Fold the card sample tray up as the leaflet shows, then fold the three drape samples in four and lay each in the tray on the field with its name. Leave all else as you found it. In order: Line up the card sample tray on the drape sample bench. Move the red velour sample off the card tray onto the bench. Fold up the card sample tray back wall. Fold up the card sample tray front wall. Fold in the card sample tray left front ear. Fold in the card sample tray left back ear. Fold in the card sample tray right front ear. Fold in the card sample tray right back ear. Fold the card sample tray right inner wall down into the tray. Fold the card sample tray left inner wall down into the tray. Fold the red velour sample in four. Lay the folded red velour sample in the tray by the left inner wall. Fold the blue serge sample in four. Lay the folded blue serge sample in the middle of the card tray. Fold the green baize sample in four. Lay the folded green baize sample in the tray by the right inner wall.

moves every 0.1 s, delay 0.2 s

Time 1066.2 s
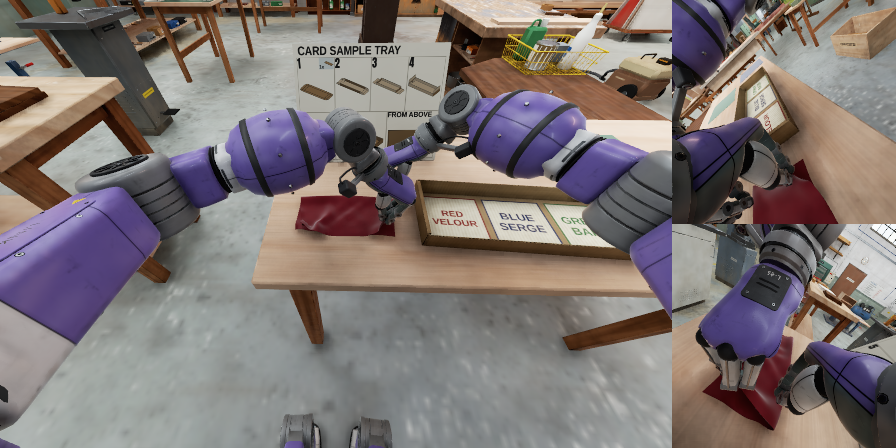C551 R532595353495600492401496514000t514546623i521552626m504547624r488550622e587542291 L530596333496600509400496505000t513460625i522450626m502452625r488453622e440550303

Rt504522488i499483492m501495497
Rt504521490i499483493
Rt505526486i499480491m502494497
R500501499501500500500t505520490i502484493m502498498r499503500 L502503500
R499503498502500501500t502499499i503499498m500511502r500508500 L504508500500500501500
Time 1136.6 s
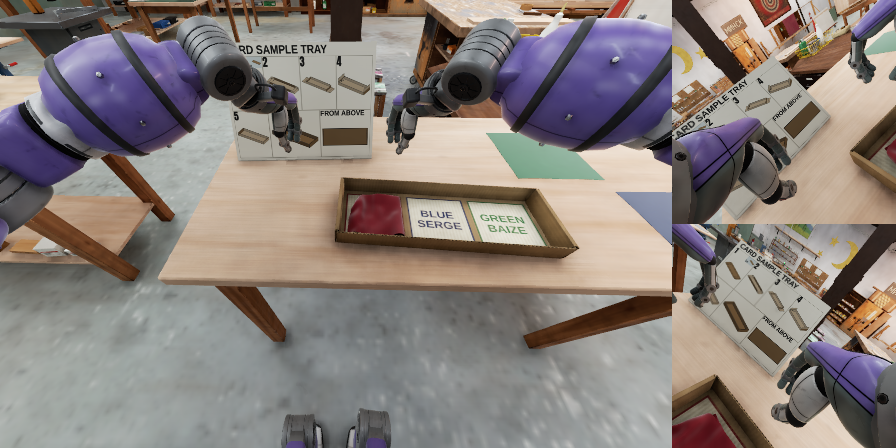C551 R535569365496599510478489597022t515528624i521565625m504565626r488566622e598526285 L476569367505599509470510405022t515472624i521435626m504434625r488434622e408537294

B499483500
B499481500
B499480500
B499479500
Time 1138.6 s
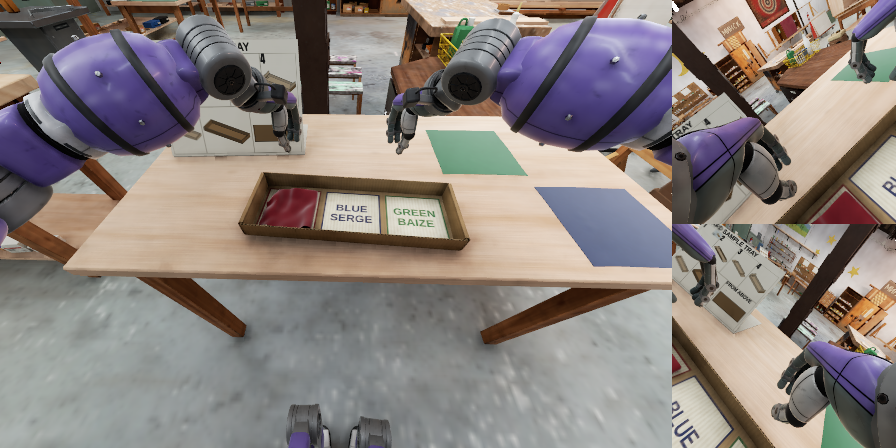C551 R535569365496599510478489597022t515528624i521565625m504565626r488566622e596526285 L476569367505599509470510405022t515472624i521435626m504434625r488434622e406536294

B498460501
B498460500
B498459500
B498458500
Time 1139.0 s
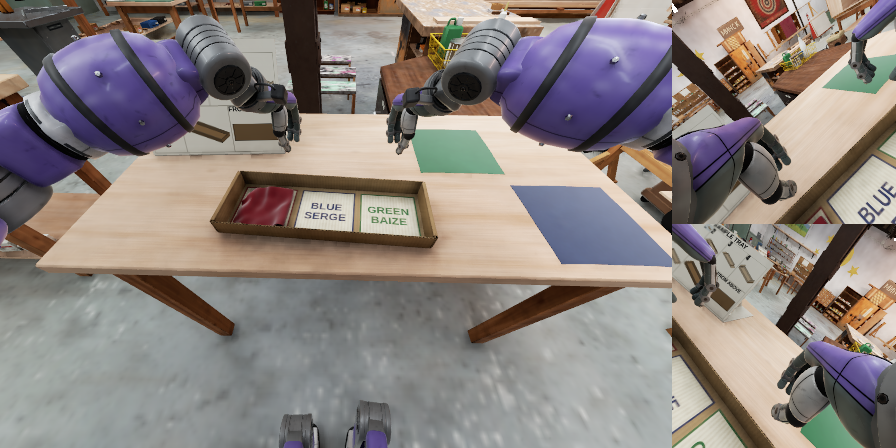C551 R535569365496599510478489597022t515528624i521565625m504565626r488566622e598526285 L476569367505599509470510405022t515472624i521435626m504434625r488434622e408536293

B497457500
B497457500
B498458500
B498458500
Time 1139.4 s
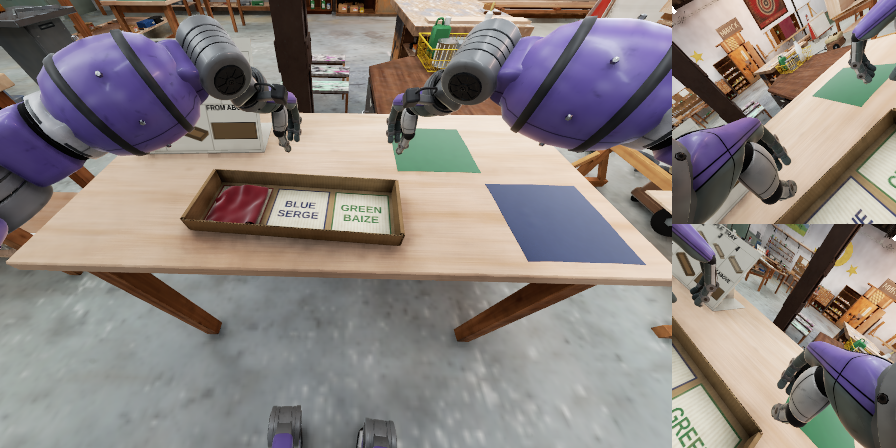C551 R535569365496599510478489597022t515528624i521565625m504565626r488566622e598526285 L476569367505599509470510405022t515472624i521435626m504434625r488434622e407536293

B498456500
B497456501
B497456501
B498456500
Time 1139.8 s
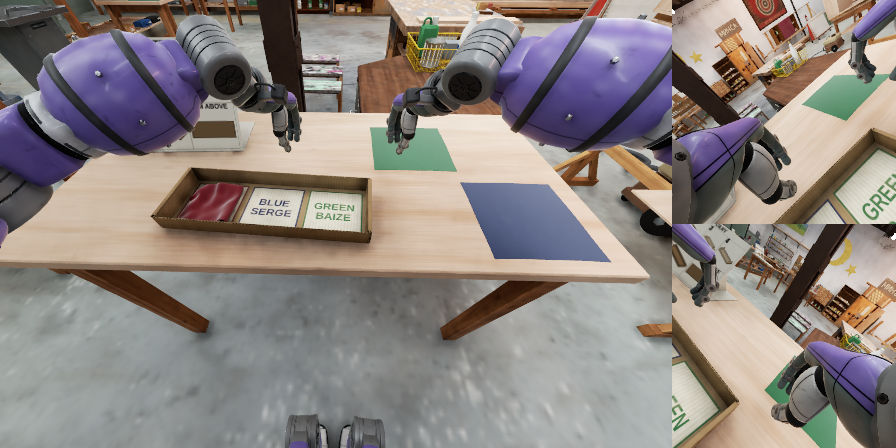C551 R535569365496599510478489597022t515528624i521565625m504565626r488566622e598526285 L476569367505599509470510405022t515472624i521435626m504434625r488434622e407536293

R499500500 B498457500
B498457500
B498458500
B498458500
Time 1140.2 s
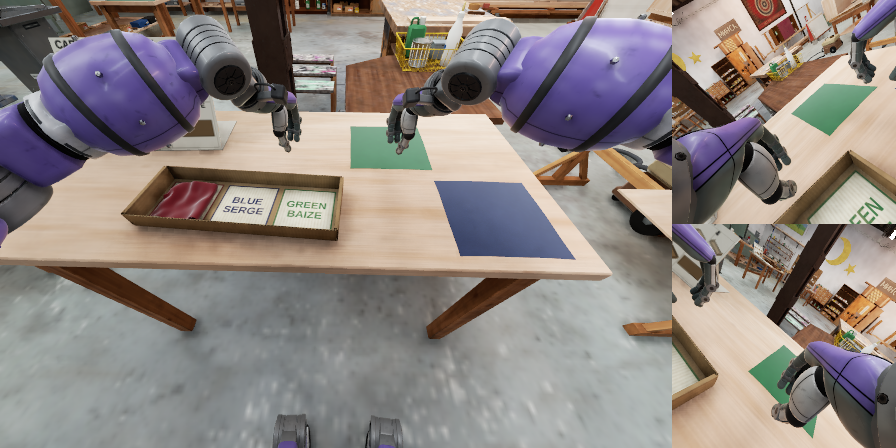C551 R535569365496599510478489597022t515528624i521565625m504565626r488566622e598526284 L476569367505599509470510405022t515472624i521435626m504434625r488434622e407536293

B497458500
B497459500
B498460500
B498460501
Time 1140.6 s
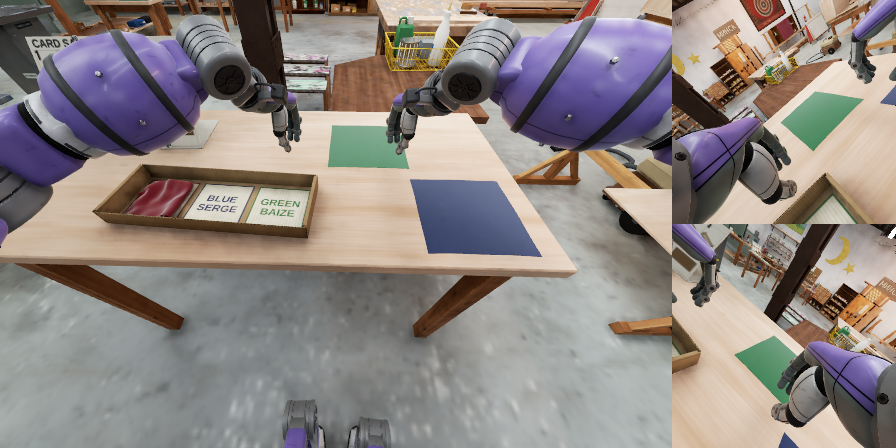C551 R535569365496599510478489597022t515528624i521565625m504565626r488566622e598526285 L476569367505599509470510405022t515472624i521435626m504434625r488434622e407536293

B498460501
B498461500
B498461500
B498463500
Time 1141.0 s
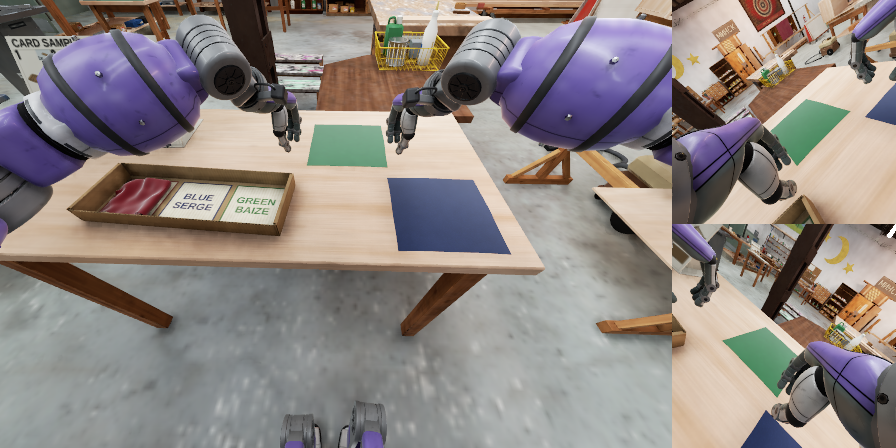C551 R535569365496599510478489597022t515528624i521565625m504565626r488566622e598526285 L476569367505599509470510405022t515472624i521435626m504434625r488434622e408536293

B498464500
B498465500
B498466500
B498467500
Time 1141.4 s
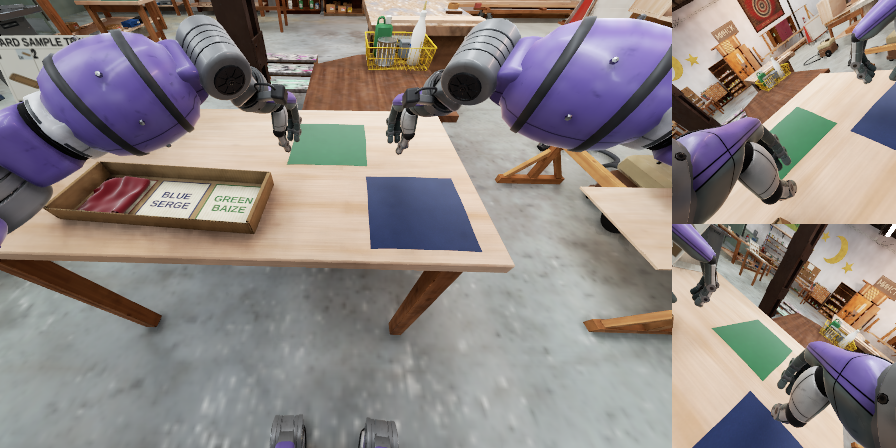C551 R535569365496599510478489597022t515528624i521565625m504565626r488566622e598526285 L476569367505599509470510405022t515472624i521435626m504434625r488434622e408536293

B498468500
B498469501
B498470500
B499472500
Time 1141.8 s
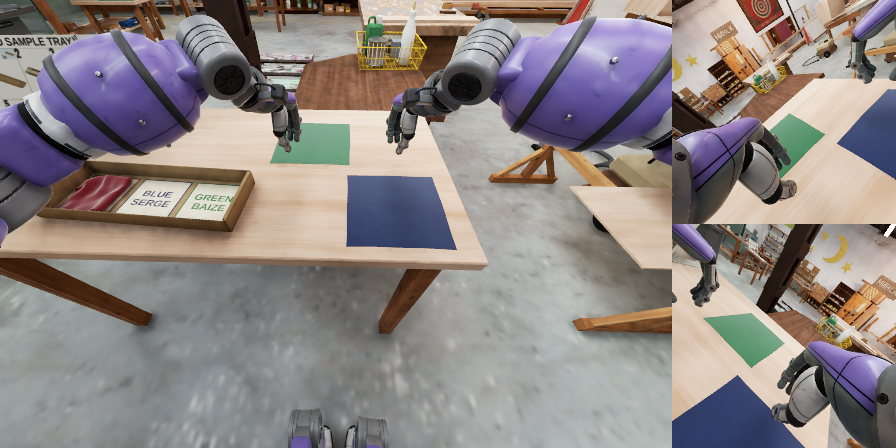C551 R535569365496599510478489597022t515528624i521565625m504565626r488566622e598526285 L476569367505599509470510405022t515472624i521435626m504434625r488434622e408536293

B499474500
B499475501
B499476500
B499477500
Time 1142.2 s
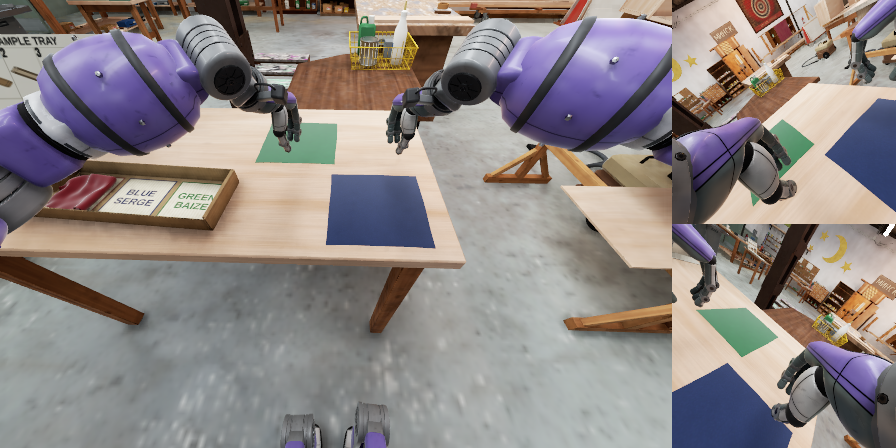C551 R535569365496599510478489597022t515528624i521565625m504565626r488566622e598526284 L476569367505599509470510405022t515472624i521435626m504434625r488434622e407536293

B498479500
B498481500
B499482500
B500484500
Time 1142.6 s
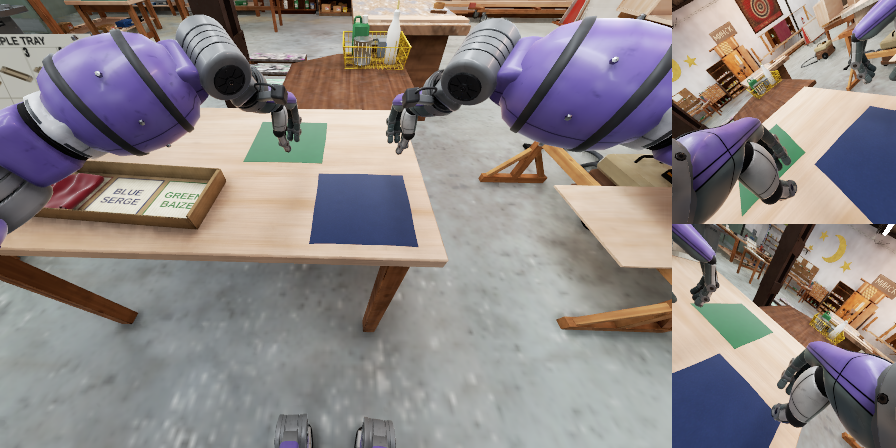C551 R535569365496599510478489597022t515528624i521565625m504565626r488566622e597526285 L476569367505599509470510405022t515472624i521435626m504434625r488434622e406536293

B500486500
B499487500
B499489500
L500500499 B499490500
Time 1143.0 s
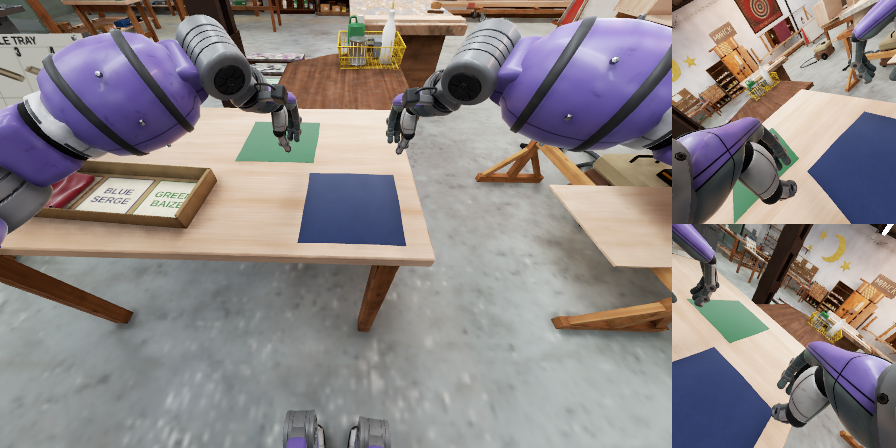C551 R535569365496599510478489597022t515528624i521565625m504565626r488566622e598526284 L476569367505599508470510405022t515472624i521435626m504434625r488434622e407536293

B500492500
B500494500
B500496500
hold
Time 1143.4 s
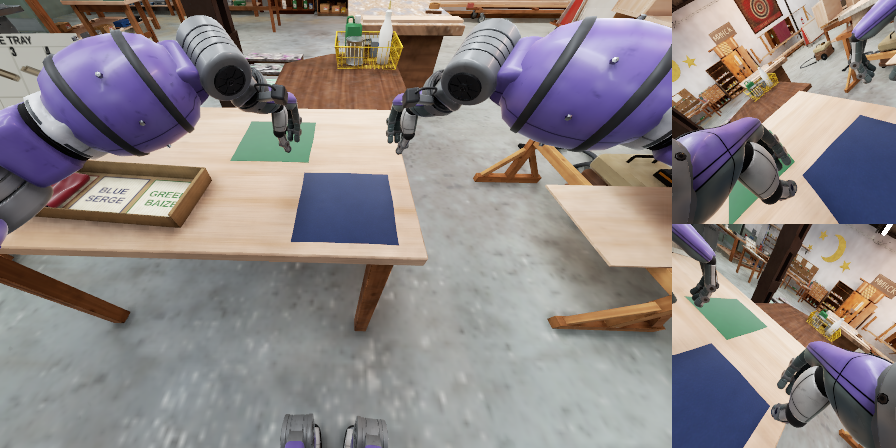C551 R535569365496599510478489597022t515528624i521565625m504565626r488566622e598526285 L476569367505599509470510405022t515472624i521435626m504434625r488434622e407536293

hold
hold
R499502501 L500502501
R498513506499500500500 L503512506499500500500
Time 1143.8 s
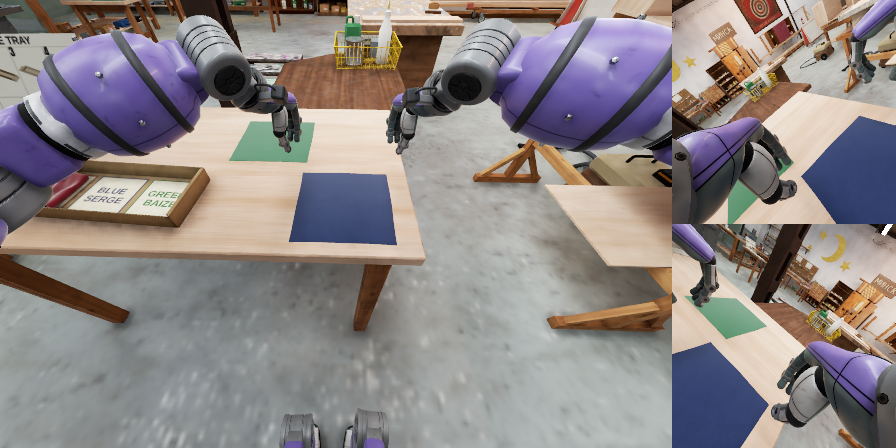C551 R535569365496599510478489597022t515528624i521565625m504565626r488566622e598526285 L476569367505599509470510405022t515472624i521435626m504434625r488434622e407536293

R497526511497500500500 L506524512498500500500
R496532514496500500500 L508532516497501500500
R497531514497501500500 L509533516497501500500
R497531514498501501500 L510532515497500500500
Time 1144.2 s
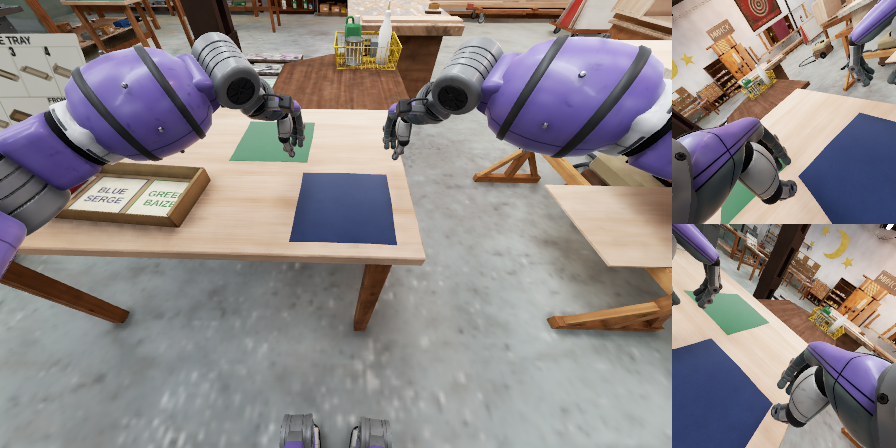C551 R534578369496600506478493597022t515528624i521565625m504565626r488566622e594530287 L478577371505600506470507405022t515472624i521435626m504434625r488434622e411540295

R497532514497501500500 L510531514498500500500
R497532515497500500500e483512509 L510532515498500500500
R497531514498500500500e483511509 L508532514497500500500
R499525509498500500500 L506525510
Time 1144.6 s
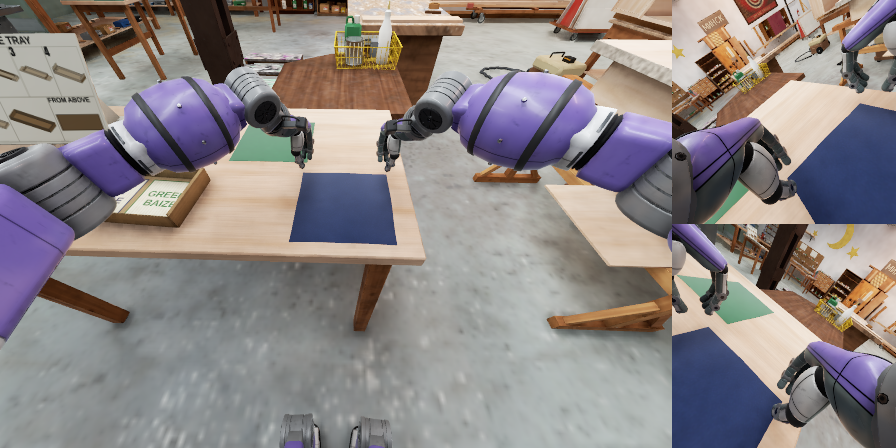C551 R533591374495600502479497598022t515528624i521565625m504565626r488566622e587535291 L482591377505600502469503405022t515472624i521435626m504434625r488434622e420545299

R499517505 L503517505e509503502
R499513503 L502514503500500500500e506502501
R499514502500501500500 L501513502
R499515502499501500500 L501515502499500500500
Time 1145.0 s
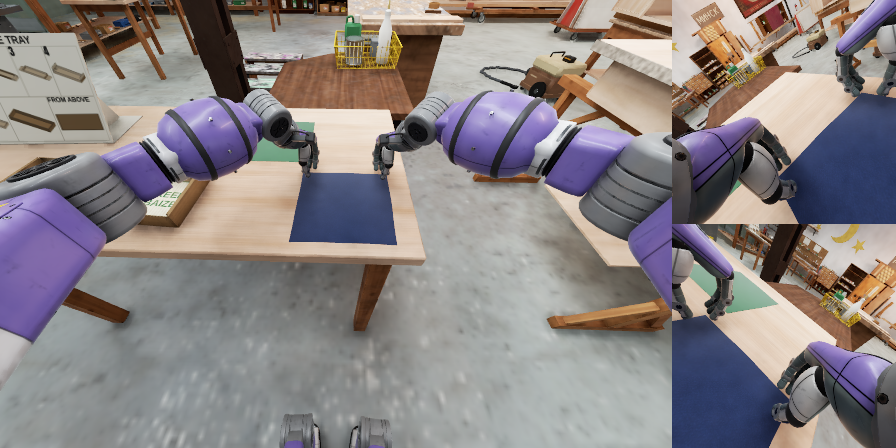C551 R532599377495600500479499598022t515528624i521565625m504565626r488566622e583539293 L484599380505600499469501405022t515472624i521435626m504434625r488434622e425548300

R498512503 L500512503
R499507502 L501508501
L500503500
hold
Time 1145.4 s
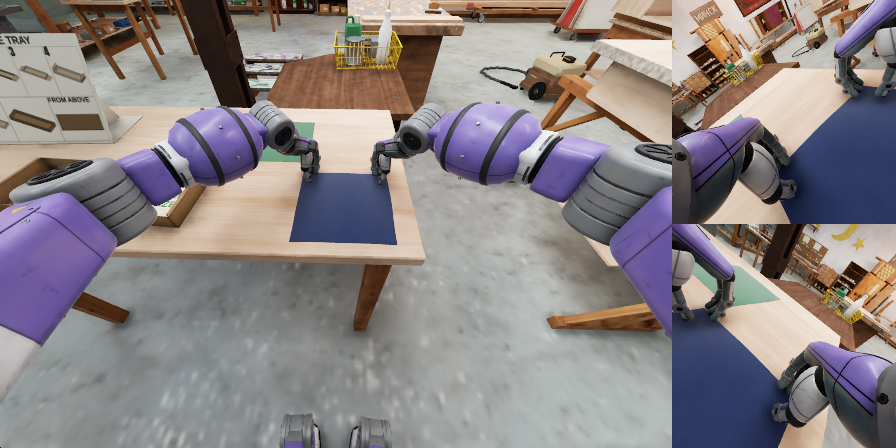C551 R532604378495600499480500598022t514528625i521565625m504565625r488566622e581541294 L484604381506600499469501405022t515472624i521435626m504435625r488434622e427550300

hold
R501504497t501506500i500495500m500495500r500495500 L499503497t500496500i500506499m500504500r500505500
R502504495 L498504494
R502504493t501506500i500495500m500495500r500495500 L497504492i500506500m500504501r500505500
R502504493t501505500i500495500m500495500r500495500 L497504493t500497500i500504500m500504500r500505500
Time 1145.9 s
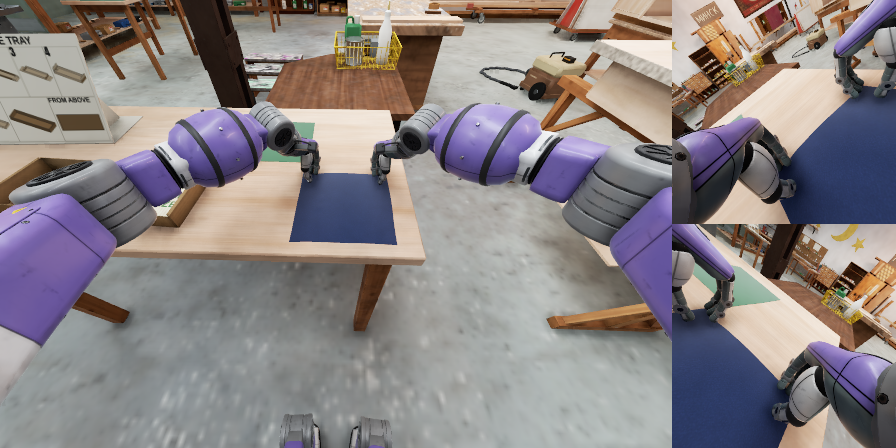C551 R532603378495600499480499598017t514530625i521563625m504562625r488564622e581541294 L484604380506600499469501405017t515470624i521438625m504437625r488437622e426550300

Rt500504500i500495500m500495500r500495500 L497504495i500504500m500504500r500505500
R502504498499500500500t500503500i500495500m500495500r500495500 Lt500497500i500505500m500504500r500505500
Rt500504500i500495500m500495500r500495500 Li500504500m500504500r500505500
Rt500504500i500495500m500496500r500495500 Lt500497500i500505500m500499500r500505500
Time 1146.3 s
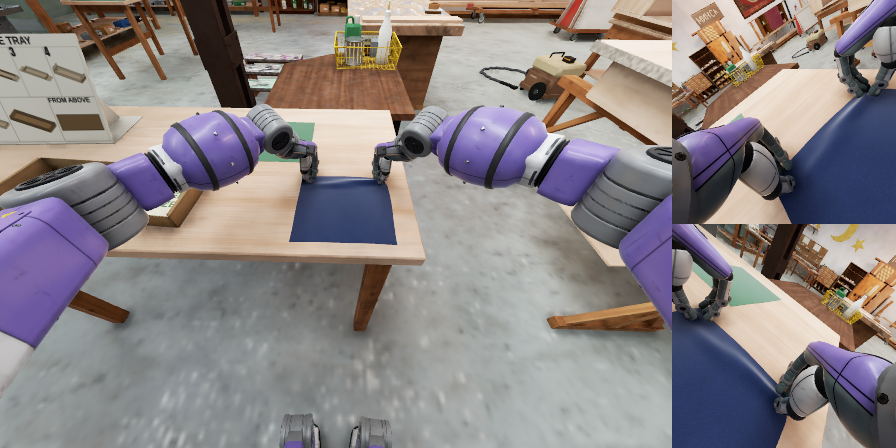C551 R532604376495600499479499598003t515538624i521556626m504556625r488557622e583541293 L484604378506600499469501405008t515466624i521445625m504441625r488444622e424550299

Rt500504500i500494499m500495500r500494500 L498504500499500501500t500496500i500505500r500506500
Rt500506500i500493499m500495500r500494500 Li500505499r500506500
Rt500507499i500497499m500495500 Lt499495500i500505498
Rt501509497i499493498m500498499 L499504500t499495500
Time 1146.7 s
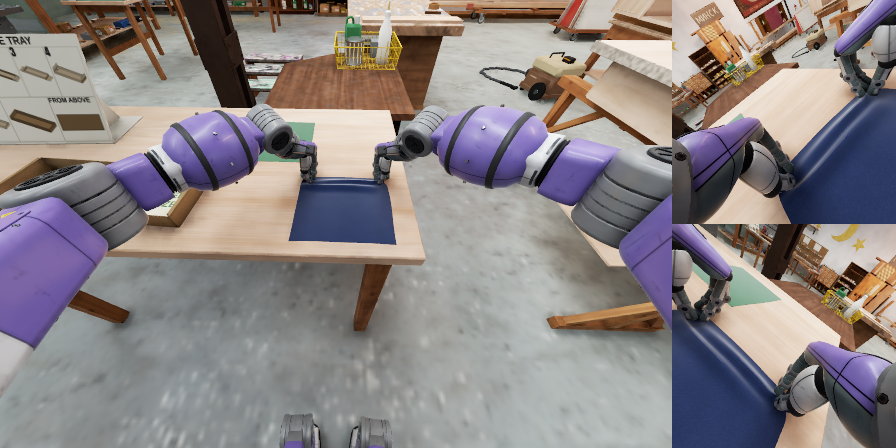C551 R532603376495600499479500598000t515539625i522554626m504551625r488551622e584541293 L483604378505600499469501405005t516464624i521449626m504440625r488450622e424550299

Rt502522491i498485494m501494496 Lt499494500
Rt503532484i497478491m501492495 Lt499493500
Rt504536482i497477489m501490495 Lt499492499
R502499498500500500500t504532483 L498499499t499492499
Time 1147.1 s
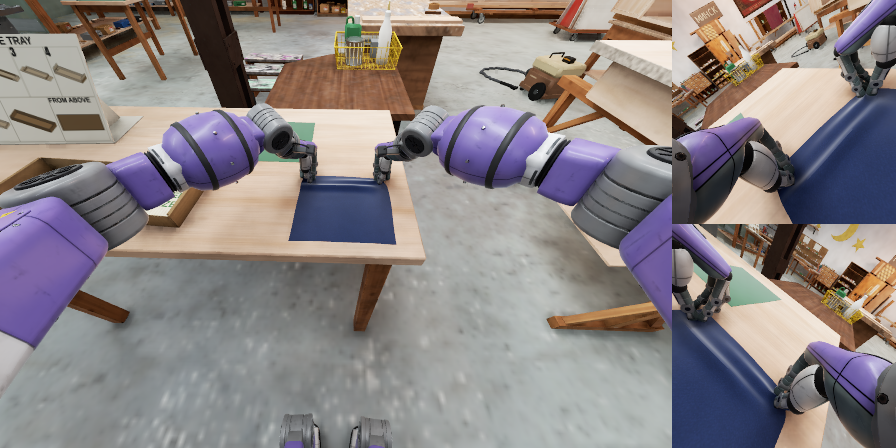C551 R532603376495600499480500598000t515543624i522552626m504550625r488548622e584541293 L483603378505600499469500405001t516461626i522450625m504440625r488453622e424550299

R501490496501500500500t505527485 L498492497501500500500t501485494i499506498m500503499r500497500
R501482490504500500500t505526486 L498483490504500500500t503474487i498514494m500507497
R499478483507500499500r500499500 L499477481508500500500t504465482i497522490m500511496r500500499
R499484483507500499500 L499482482507500499500t505469485i496522490m500508497r500501500
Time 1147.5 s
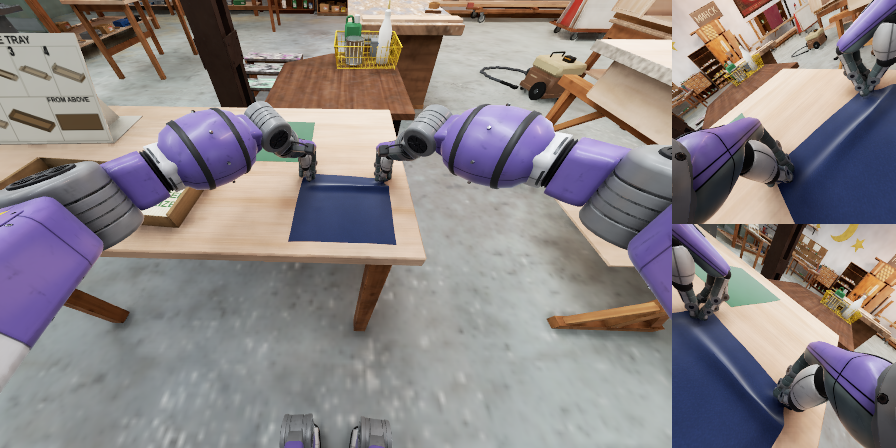C551 R533600374495600502480497598000t514549622i522551626m504547624r488548622e587540291 L483600376505600501469502405000t514453624i523448626m504443624r488451622e421549298

R499492491 L500492490t506475487
L500500498500500500500t507478487i498515492r500498500
Rt502509496i498491496m500499499r500504500
Lr500498500
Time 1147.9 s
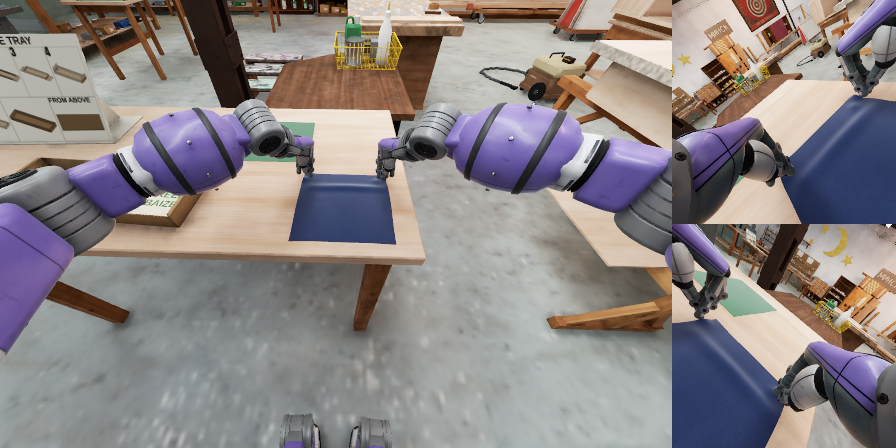C551 R532596370496600508480491597000t514549622i522551626m504548624r488547622e592539288 L483595372506600507469509405000t512447622i521452625m503442624r488452622e415549295

Rt502510496 Lt507479487
Rt503517493i497485494m501496498
Rt503518491i497484493 L500500501
R500501501t503516492i498485494m501497498r500501500 L500501502t507480489i499513494m501508497r500499500
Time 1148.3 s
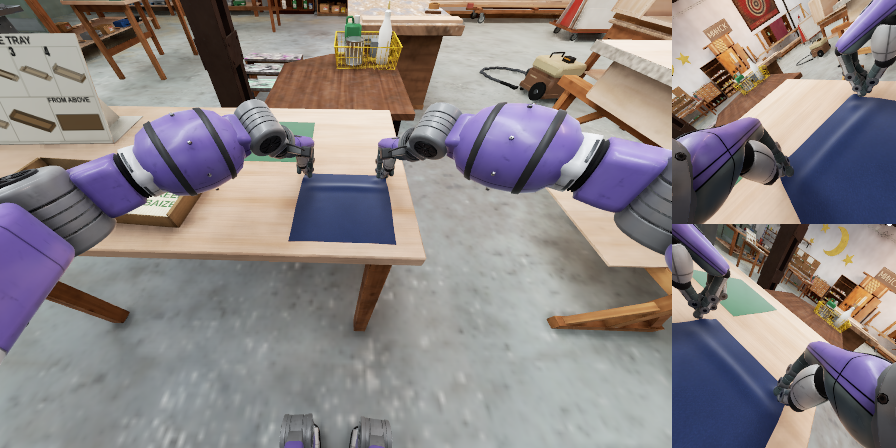C551 R532596370496600508480492598000t514549623i522553626m504548624r488551622e592539288 L483596372505600507469508405000t511447621i520454624m503442624r488449622e415549295

R499503504499500501500t502503497i500495497m500505500r499508500 L501502504499500500500t506495496i500501498m501501499r499492501
R499505507497500501500t501482502i500510500m500516501r500513500 L502505507497500500500t504517502i500486501m500492500r499483501
R499505509497500500500t501473502i501518499m500521502r500516500 L503506509497500500500t503530504i501476502m501489501r500480500
R498505509497500500500t501474503i500515500m500516501r500516500 L503506509497500500500i501480503m500491501r501487499
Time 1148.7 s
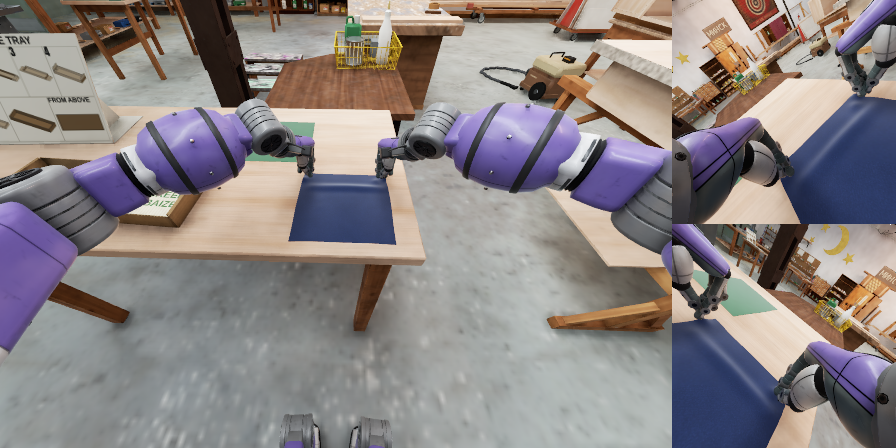C551 R532597371495600507480492598000t515549622i522554626m504551624r487555622e591539289 L483596373505600506469507405000t511448620i521453624m503441624r487445622e416549296

R497505509497500500500t500485501i500511500m500511500r500510500e489498507 L502506508497500500500t503522503i500483501m501491501r501492499
R498507508497500501500i499505500r500506500e489499506 L502507508497500500500e510498505
R498509506 L502510506e508500503
R499512503 L502511504t500501500e505502501
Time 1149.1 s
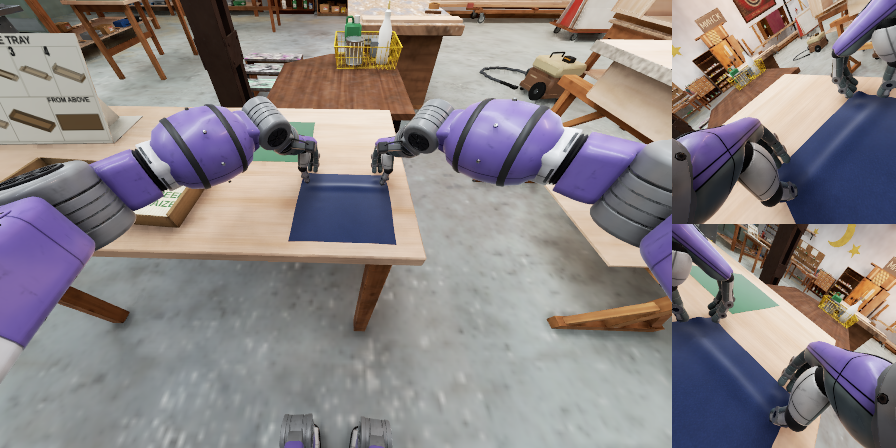C551 R531599374495600501479498598036t515521625i521572626m504572625r487573622e586539292 L484599376505600500469502405036t515479625i521428625m504428626r488427621e422549298

R499514502 L501514501
R499512502 L501511502
R500507501 L501507501
L500506500
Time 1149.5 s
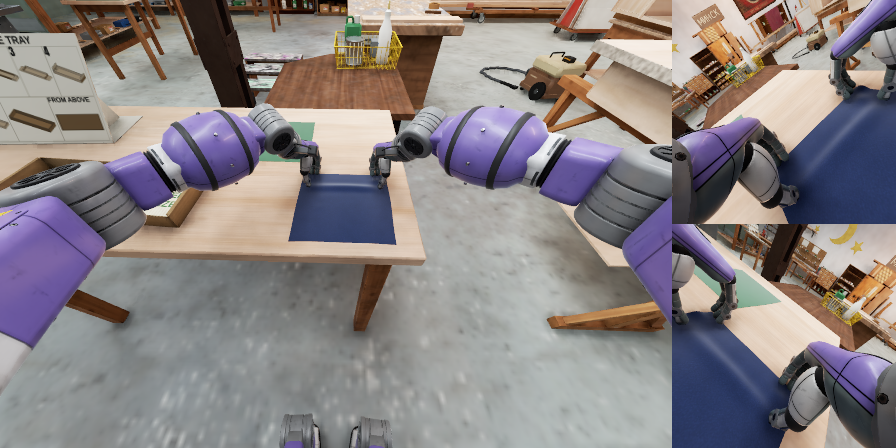C551 R531603376494600501479498598039t515520625i521573626m504573625r487574622e584541293 L485603378505600500469502405038t515480625i521427625m504427626r488426621e423550299

hold
Rt500501500
Rt500506500i500495500m500496500r500495500 L499506499t501495500i500503500m500504500r500504500
R501505497t500507500i500494500m500495500r500494500 L498506497t501494500i500504500m500505500r500505500
R502505494t500506500i500494500m500495500r500494500 L497506495i500504500m500505500
R502505493t501506500i500494500m500495500r500494500 L497506494t501495500i500504500m500505500r500505500
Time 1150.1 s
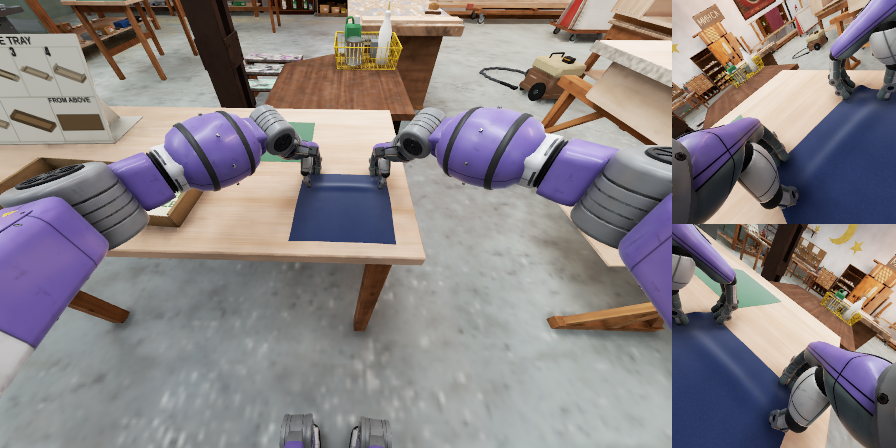C551 R531603376494600501479498598036t515520625i521571626m504571625r487571622e584541293 L485603378505600500469502405036t514479624i521428625m504429625r488428621e423550299

R502505493t501505500i500494500m500495500r500494500 L497506493t500496500i500504500m500505500r500505500
R503505493t500504500i500494500m500495500r500494500 L496506493t500497500i500504500m500505500r500505500
R503505493t500503500i500493500m500495500r500494500 L497506493t500498500i500504500m500505500r500505500
Rt500502500i500493499m500495500r500494500 Lt500498501i500504500m500505500r500505500
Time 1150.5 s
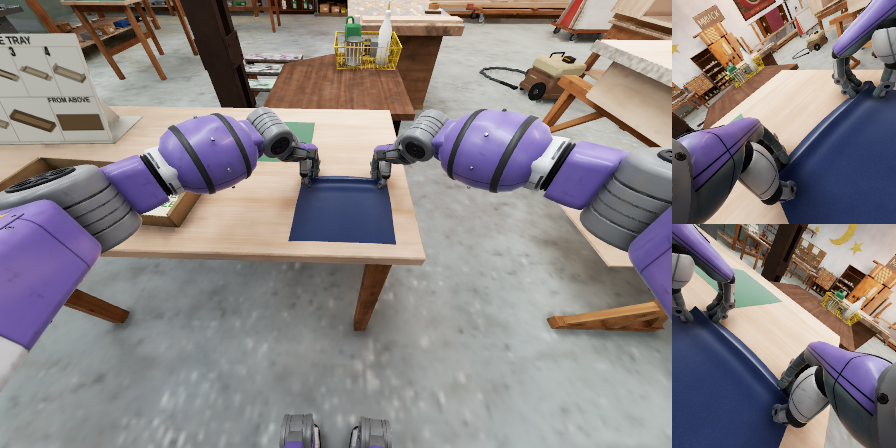C551 R531603373494600501479498598019t515530624i521563626m504565625r487564622e586541291 L484603375505600501469502405022t515471624i521434625m504435625r488434621e421551298

Rt500502500i500493499m500495500r500494500 Li500504500r500505500
R502505499t500502501i500494500m500495500r500494499 Lt501498501i500504500m499504500r500505500
Rt500502501i500496500m500495500r500494499 Lt501497500i500505500m499504500r500505500
Rt500503500i500494499m500495500r500494500 L498506500t500496500i500505500m500504500r500505500
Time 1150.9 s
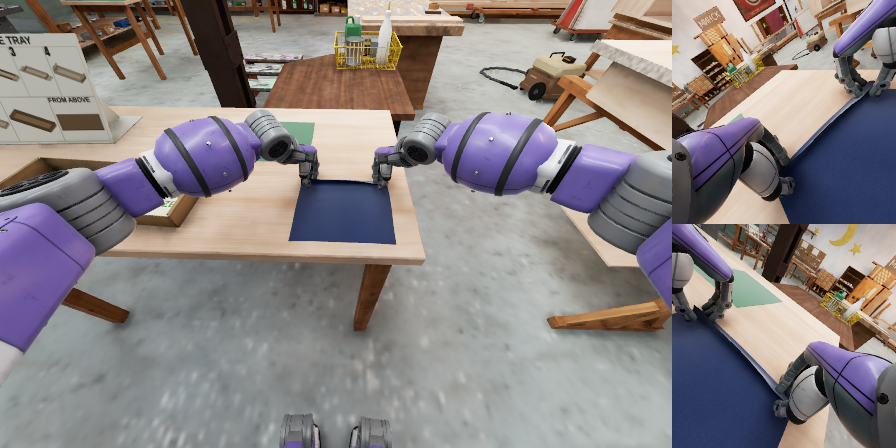C551 R531603372494600502479497598009t515534624i521556625m504560625r487557622e587542291 L484604374506600501469503405013t514467624i521438625m505440625r488440622e420551297

Rt500505500i500494499m500495500r500495500 Lt500496500i500505500m500505500r500505500
Rt500506500m500495500r500495500 Lt500496500i500505500m500505500r500505500
Rt500503500i500499500m500494500 Lt500495500i500505500m500505500r500505500
Rt500502499m500493499 Lt500494500i500506500m500505500r500505500
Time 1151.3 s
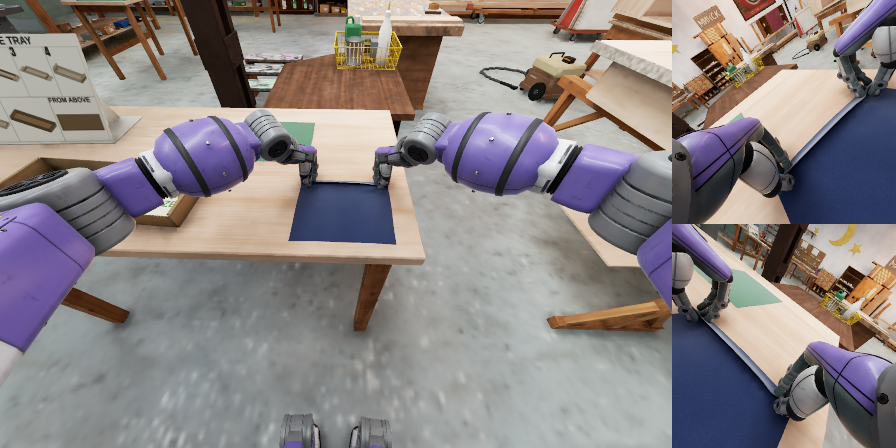C551 R532603372494600502479497598003t515535625i521551626m504556626r487550622e587541291 L483603374506600501469502405005t515464624i521444625m504444625r488446622e420551297

Rt501513497i499493498m500496498 Lt500499500i500506499m500500499r500504500
Rt502525491i498486494m500495496 Lt500496499i500506498m500502499
Rt504536484i497480491m501492495 Lt501490497m500503499
Rt504536482i497478489m501490494
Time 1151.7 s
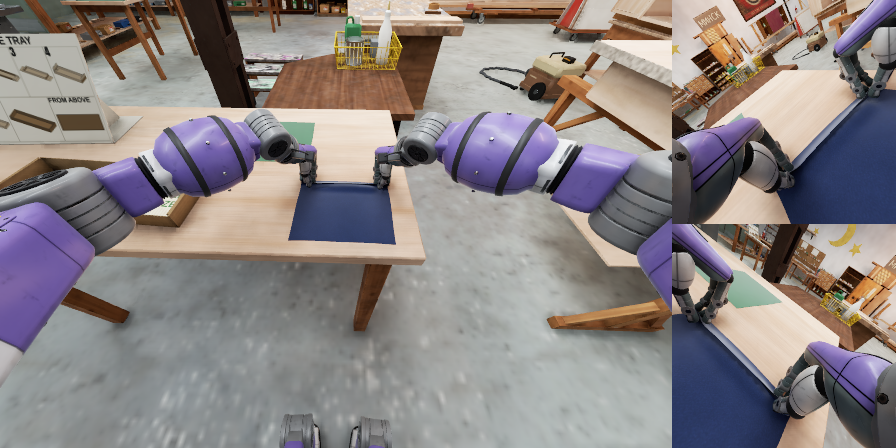C551 R531603372494600502479497598000t515536625i521551626m504552626r487547622e587541291 L483603374506600501469503405002t515464625i521447626m504447625r488453622e420551297

Lt501484495i499509497m500505498
R502505500 L498505500t503473489i498516493m501508496
R502504500 L498504500t505464482i497522490m501511495
R502502500 L498503500
R502501500499500499500 L498502500
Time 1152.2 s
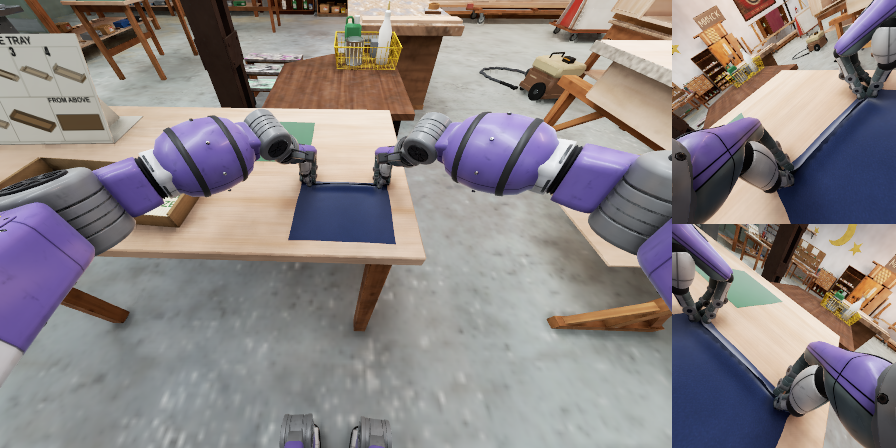C551 R531603372494600501479497598000t516538625i522551626m504553625r487547622e587541291 L483603374506600501469502405000t515461625i522448626m504448626r488453622e420551297

R502500500 L498501500
R501498500499500499500i496478490 L499499500498500501500t504466483i497521490
R502496499 L499496499
R502493498 L498493498t504465483
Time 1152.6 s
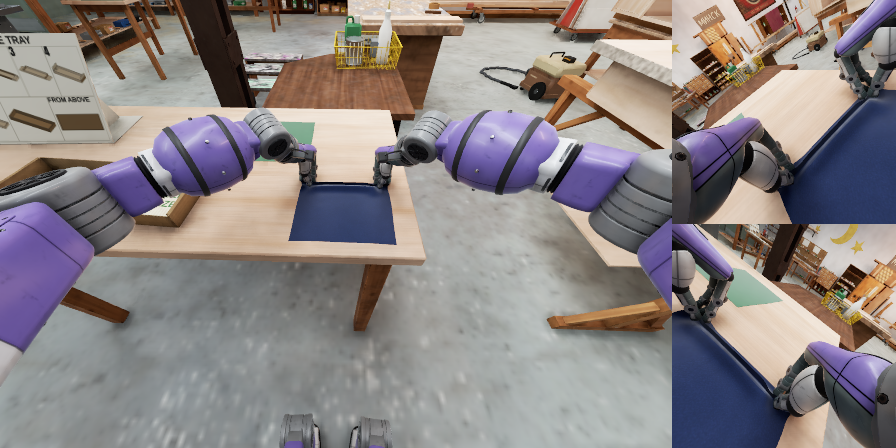C551 R532603371494600500479498598000t516538625i522551626m504553625r487547622e587541290 L483603374506600500469502405000t515461625i522448626m503448626r488453622e420551297

R501490496501501500500 L498490496502500500500i498522490
R500487494503501500500 L498487494504500500500
R501485490505500499500 L498485490506500500500
R501485487506500499500e514492492 L498485488506500500500m502511494
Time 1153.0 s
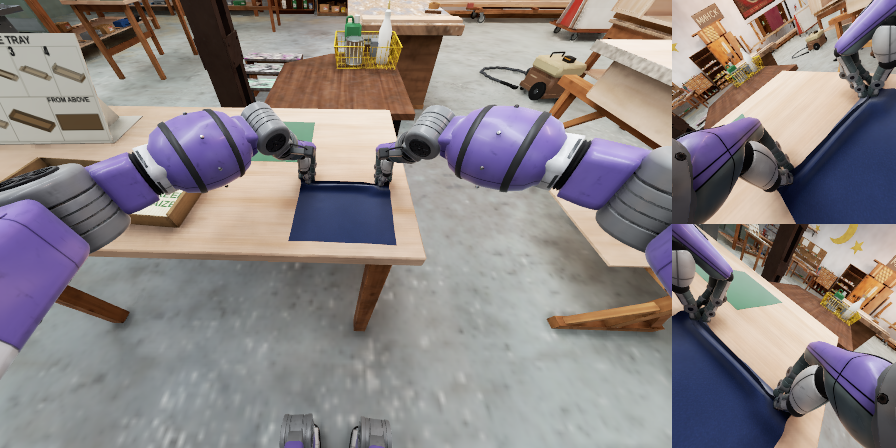C551 R532600370494600501480498598000t516538625i522551626m504553625r487547622e588540290 L483600373505600500469502405000t515460625i521447626m503448626r488453622e419549297

R501490490 L498490491504500500500
R500496496502500500500m500489495
hold
R501500501t504536483m501489495
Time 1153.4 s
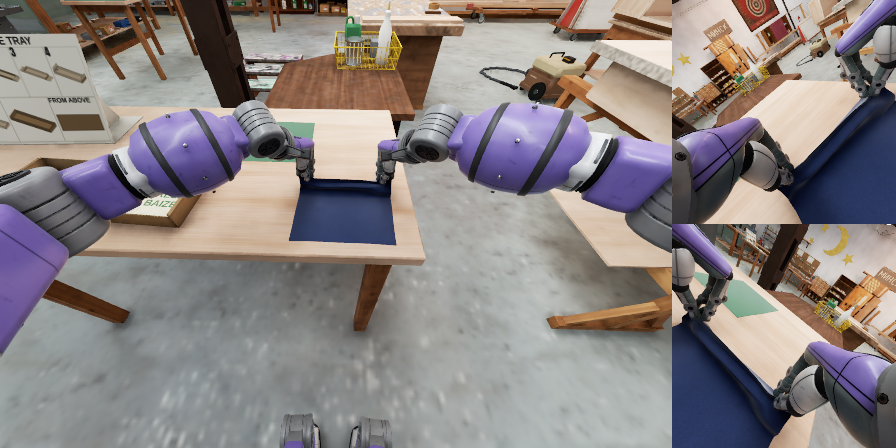C551 R531595366495600508480491598000t516538625i522551626m504553625r487547622e593538287 L483595369506600507469509405000t515460625i521447626m505448626r488453622e414549295

Rt504536482i496478489
hold
Rm501489494
hold
R501497496502500500500 L499497496502500500500
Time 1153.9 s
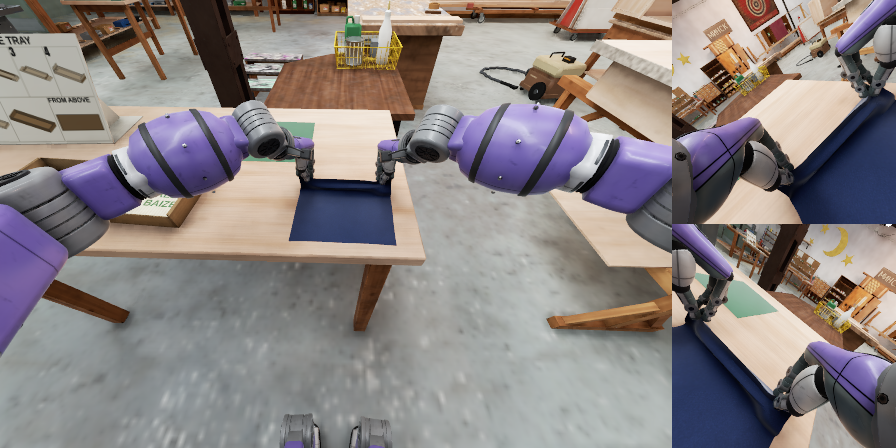C551 R531595367495600508479491597000t516538625i522551626m504553626r487547622e593538287 L483595369506600507469509405000t515460625i521447626m505448626r488453622e414549295

R501488487506500499500 L498488487506500500500
R501480478510500499500 L497480478510500500500
R500476473512500499500 L498476472512500500500e477496485
R500481471512500499500 L498480471512500500500e478498484
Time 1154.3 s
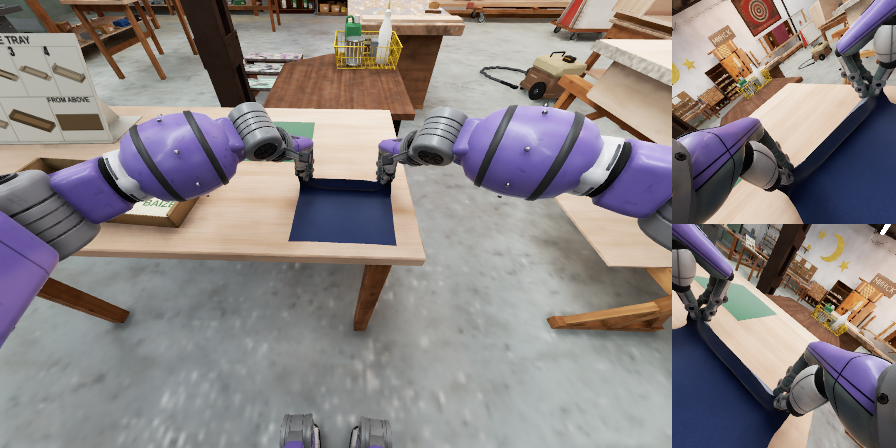C551 R531591362496599515479484596000t515538625i522551626m503553626r487547622e597537284 L482591365506599515469516406000t515460625i521447627m505448626r488453622e409549292

R500489472512500499500 L497489472512500500500e481503483
R501498471512501499500 L497499472512500500500e483509482
R500507473512501500500 L497508472512500500500
R500514474512500500500 L498514473512500499500
